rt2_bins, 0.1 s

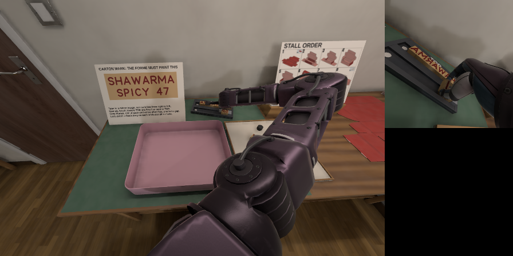R 346 -587 61, 10 -19 -98, 45 -87 21, 14, tips 13 20 105, 12 55 105, 5 38 52, -9 35 47, -18 35 42. Base. Head -49 49. Camera 101 -63 524, 43 -50 -75, -76 -65 0

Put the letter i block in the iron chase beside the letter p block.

0 129 128 128 129 128 129 254 128 128 128 128 128 128 128 128 128 128 128 128 128 128 128 128 128 128 128 128
